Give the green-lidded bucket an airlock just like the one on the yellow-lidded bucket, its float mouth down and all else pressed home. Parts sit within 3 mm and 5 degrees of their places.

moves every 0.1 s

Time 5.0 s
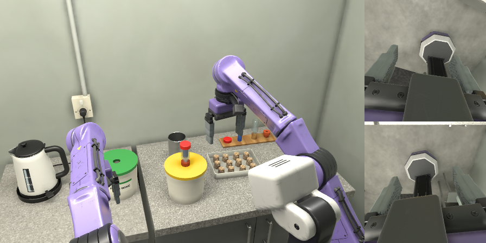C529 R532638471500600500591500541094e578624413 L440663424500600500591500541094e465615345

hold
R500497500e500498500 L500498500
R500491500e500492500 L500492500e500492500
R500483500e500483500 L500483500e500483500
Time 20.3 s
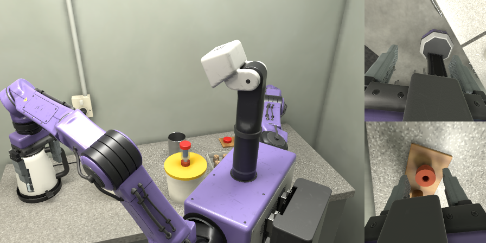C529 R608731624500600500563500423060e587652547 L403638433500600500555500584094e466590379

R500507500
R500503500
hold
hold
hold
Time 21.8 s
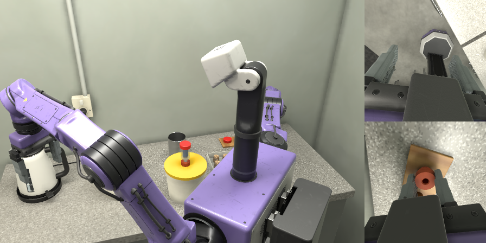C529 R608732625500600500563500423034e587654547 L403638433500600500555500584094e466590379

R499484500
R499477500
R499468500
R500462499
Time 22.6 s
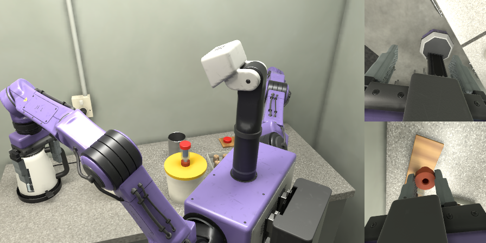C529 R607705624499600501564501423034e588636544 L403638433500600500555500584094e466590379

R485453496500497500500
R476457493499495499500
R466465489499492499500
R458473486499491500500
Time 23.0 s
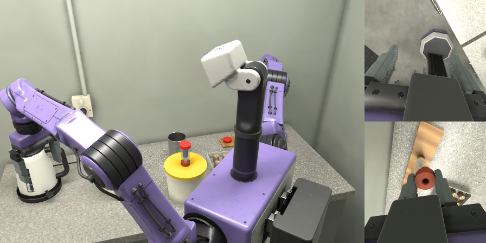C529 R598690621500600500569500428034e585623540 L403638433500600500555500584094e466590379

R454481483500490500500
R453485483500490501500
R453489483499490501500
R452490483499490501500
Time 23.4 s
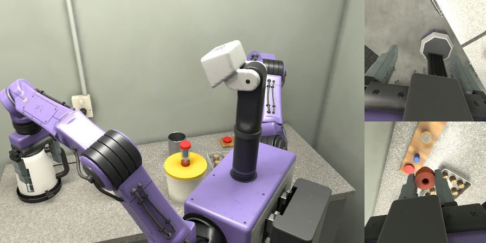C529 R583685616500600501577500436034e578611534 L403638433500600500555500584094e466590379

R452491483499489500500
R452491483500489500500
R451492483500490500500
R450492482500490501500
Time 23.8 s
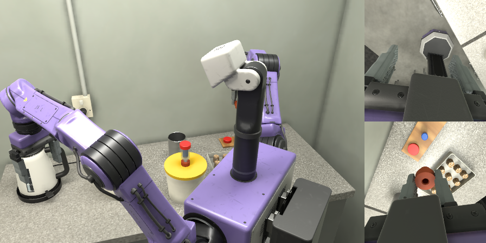C529 R563681608500600500586500448034e571603528 L403638433500600500555500584094e466590379

R451493482499490501500
R452494482499489500500e487490489
R453496482500489500500
R453498481500489500500
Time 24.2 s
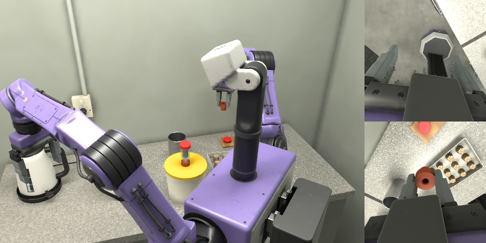C529 R547679602500600500591500459034e565599524 L403638433500600500555500584094e466590379

R453498480500489501500
R453497479500489501500
R453498479500490500500
R453499479499490500500
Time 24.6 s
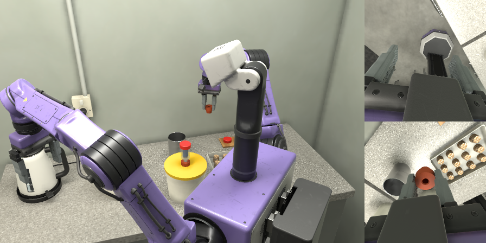C529 R527678593500600500597500474034e559596520 L403638433500600500555500584094e466590379

R452499480499489500500
R452497480500489501500
R453498480500489501500
R453498479500489501500
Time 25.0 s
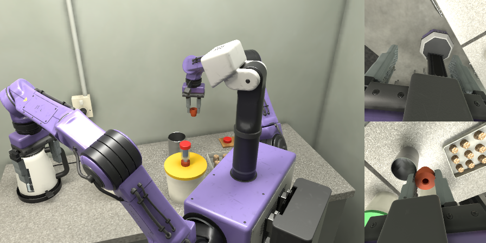C529 R509678585500600500599500488034e551596517 L403638433500600500555500584094e466590379

R453499478500489500500
R453499477500489500500
R454499477500489500500
R455498477500489501500
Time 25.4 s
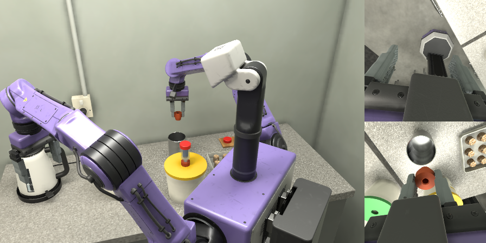C529 R494678577500600500600500501034e543597514 L403638433500600500555500584094e466590379

R456498477500490501500
R456499476500490500500
R455500475500490500500
R456501474500489500500
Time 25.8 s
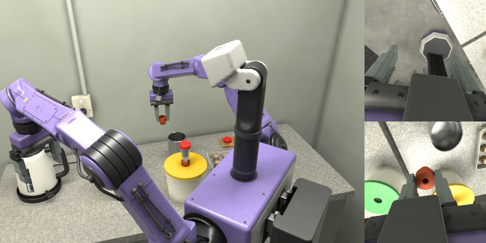C529 R475677567500600500599500516034e535600512 L403638433500600500555500584094e466590379

R457503473499489501500
R458504471499490501500
R460505470500490501500
R461506469500490500500
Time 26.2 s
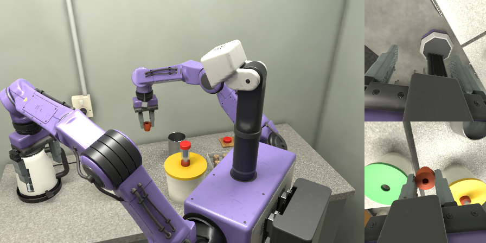C529 R461679557500600500596500528034e527604509 L403638433500600500555500584094e466590379

R461506468500490500500
R461506467500491500500
R462507466500491501500
R463508466500491501500
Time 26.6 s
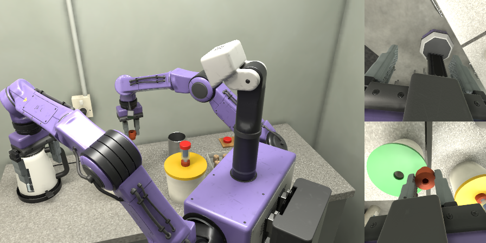C529 R445682543500600500591500541034e518609505 L403638433500600500555500584094e466590379

R466508467500491501500
R469507468500492500500
R474507474500493500500
R480506480500494500500
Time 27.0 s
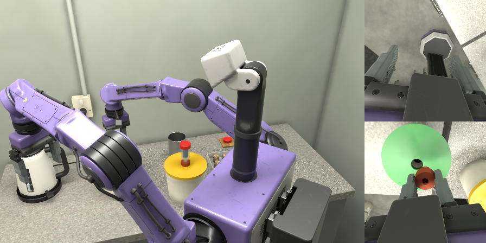C529 R434684532501600500587499550034e511616501 L403638433500600500555500584094e466590379

R486504487
R491502492500498501500
R496501496
hold
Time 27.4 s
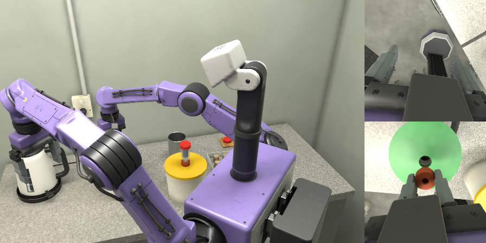C529 R431685529500600500585500552034e509619499 L403638433500600500555500584094e466590379

hold
hold
R500502500
R500506500
R501513500
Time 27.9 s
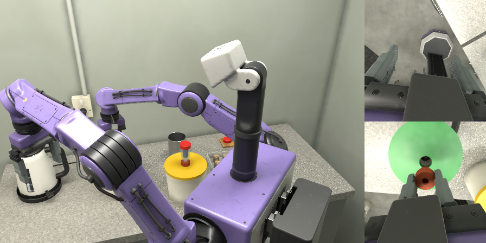C529 R431687528500600500585500552034e509619499 L403638433500600500555500584094e466590379

R501519501
R500522501
R500522501
R500517500
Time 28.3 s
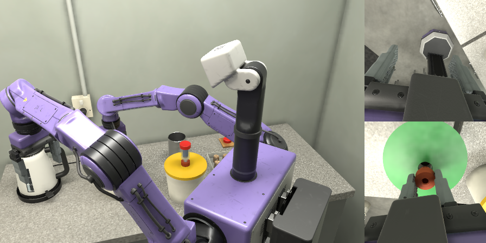C529 R431694529500600500585500552034e508621500 L403638433500600500555500584094e466590379

R500511500
R500505500
hold
hold
hold
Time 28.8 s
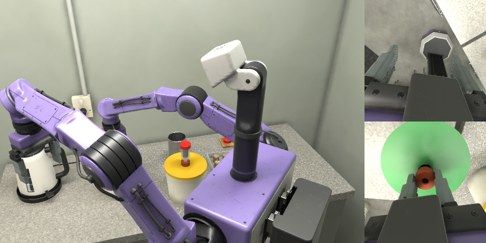C529 R431697529500600500585500552034e507622500 L403638433500600500555500584094e466590379

R501503500
R501506500
R500508500
R500508500
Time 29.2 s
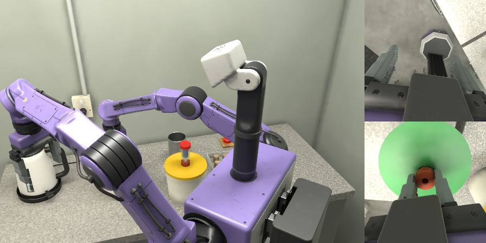C529 R431699529500600500585500552034e507622500 L403638433500600500555500584094e466590379

R500507500
R500507500
R500507500
R500508500
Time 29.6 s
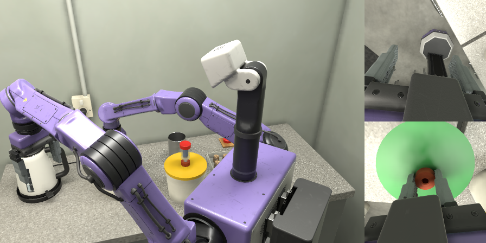C529 R431701529500600500585500552034e506624500 L403638433500600500555500584094e466590379

R500508500
R500509500
R500510500
R500511500
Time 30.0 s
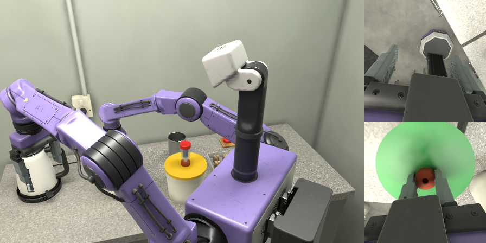C529 R431702529499600501585501552034e506624500 L404638432500600500555500583094e466590379

hold
R500512500
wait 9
R500513500
hold
hold
R500512500
hold
hold
hold
hold
hold
hold
hold
R500511500
R500508500
R500505500
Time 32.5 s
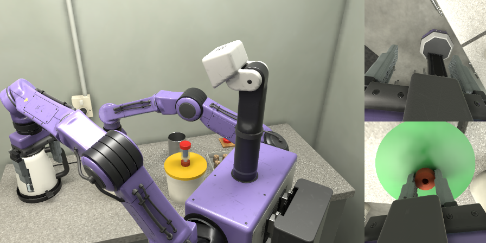C529 R431702529499600501585501552034e506624500 L404638432500600501555500584094e466590379

R500502500
R500499500
R500496500
R500493500
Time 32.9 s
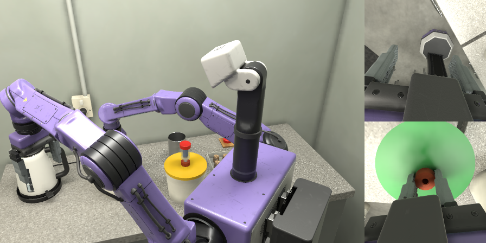C529 R431702529500600500585500552034e507623500 L403638433500600500555500584094e466590379

R500492500
R500493500
R501499500
R500502500
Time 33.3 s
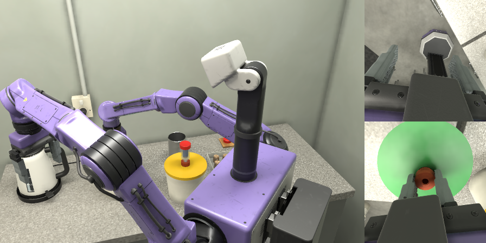C529 R431700529500600500585500552034e507623500 L403638433500600500555500584094e466590379

hold
R499499500
R500498499
R501497499
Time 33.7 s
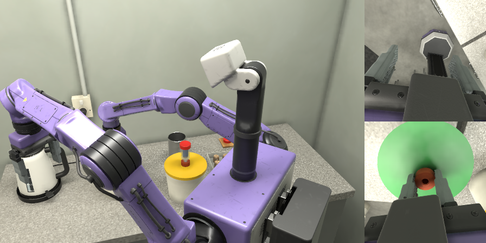C529 R431700529500600500585500552034e507623500 L403638433500600500555500584094e466590379

R501498500
hold
hold
hold
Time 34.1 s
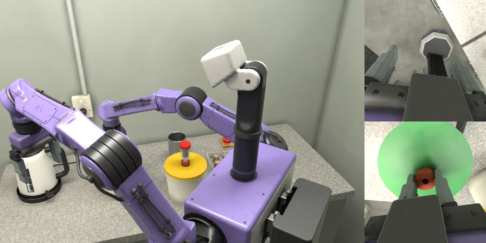C529 R431700529500600500585500552034e507623500 L403638433500600500555500584094e466590379

R500498500
R500495500
R500493500
R500494500
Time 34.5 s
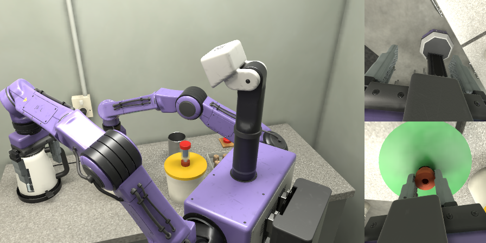C529 R431698529500600500585500552034e507622500 L403638433500600500555500584094e466590379

R500496500
hold
hold
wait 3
R501501499
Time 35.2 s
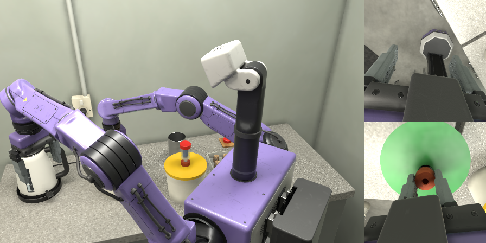C529 R431697529500600500585500552034e507622500 L403638433500600500555500584094e466590379

hold
hold
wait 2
R500502500
R500505500
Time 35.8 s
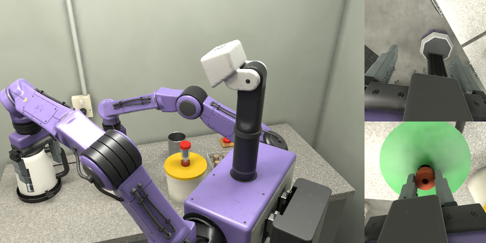C529 R431698529500600500585500552034e507622500 L403638433500600500555500584094e466590379

R501508500
R500508500
R500508500
R500507500
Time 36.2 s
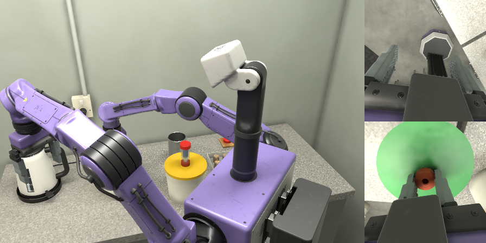C529 R431701529500600500585500552034e507623500 L403638433500600500555500584094e466590379

R500507500
R500508500
R500509500
R500511500
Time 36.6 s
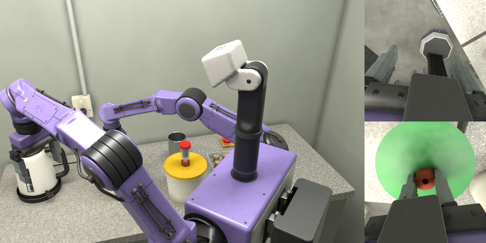C529 R431702529499600500585500552034e506624500 L403638433500600500555500584094e466590379

R500512500
R500513500
R501514500
R501515500
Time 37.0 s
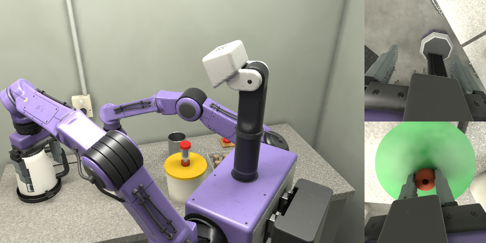C529 R431702529499600501585501552034e506624500 L404638432500600501555500583094e466590379

hold
R500514500
hold
R500515500
hold
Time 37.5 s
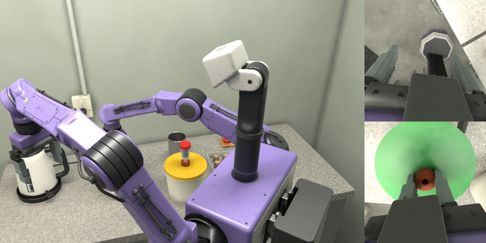C529 R431702529499600501585500552034e506624500 L404638432500600501555500584094e466590379

hold
R500516500
hold
hold
R500515500
hold
hold
R499508501
R500513500
R500514500
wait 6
R500513500
R500512500
R500510500
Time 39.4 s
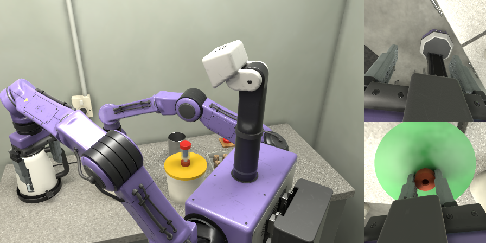C529 R431702529499600501585500552034e506624500 L404638432500600501555500584094e466590379

R500509500
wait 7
R500507499
R500506499
R500504499
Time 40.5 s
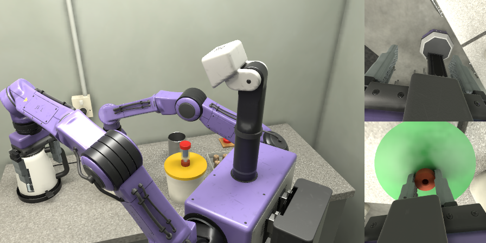C529 R431702529499600501585500552034e506624500 L403638433500600500555500584094e466590379

R500502499
R500501499
R500499499
hold
hold
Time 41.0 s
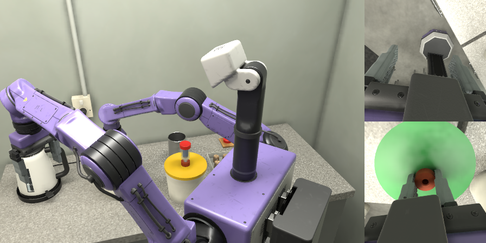C529 R431702529500600500585500552034e506623500 L403638433500600500555500584094e466590379

hold
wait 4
R500499499499499500526
hold
hold
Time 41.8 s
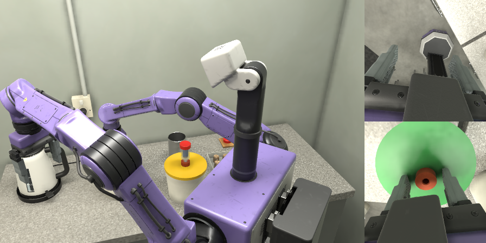C529 R431702529500600500585500553060e506623500 L403638433500600500555500584094e466590379

hold
hold
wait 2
R500497501
R500493501
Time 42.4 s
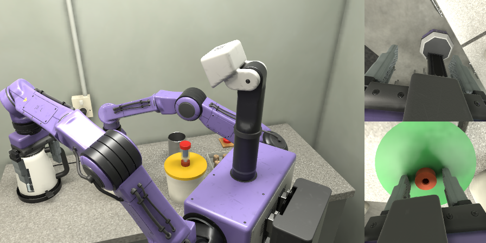C529 R431702529500600500585500553060e507624500 L403638433500600500555500584094e466590379

R500485501
R501478501
R505471504500501500500
R511469509500502500500
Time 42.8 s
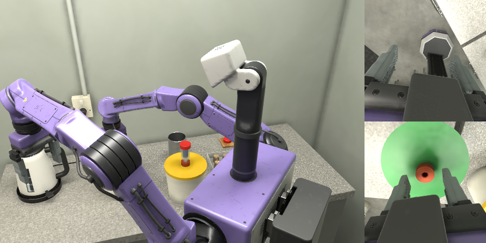C529 R432695529500600500585501553060e508621500 L403638433500600500555500584094e466590379

R521471517500505500500
R530475524500507499500
R536482528500508499500
R539487530500508499500
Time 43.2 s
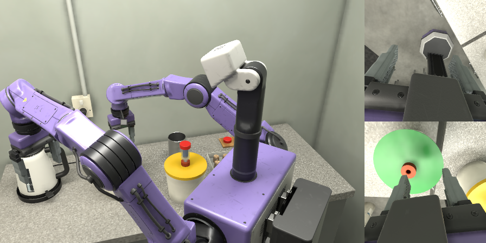C529 R441685537500600500589500546060e515611502 L403638433500600500555500584094e466590379

R540490531500508500500
R540491531500509500500
R540493530500509500500
R539495530500509499500
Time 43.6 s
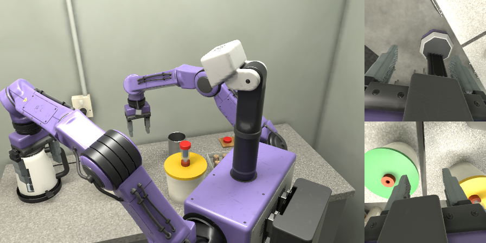C529 R454682548499600500593501537060e524604506 L403638433500600500555500584094e466590379

R539496531500509499500
R540497531500509499500
R541498530500509500500
R543498528500509500500
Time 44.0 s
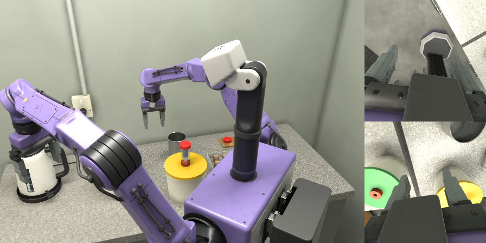C529 R471680561500600500597500524060e532600509 L403638433500600500555500584094e466590379

R543498526500509500500
R544498525500509499500
R545499524500509499500
R545500523500509499500
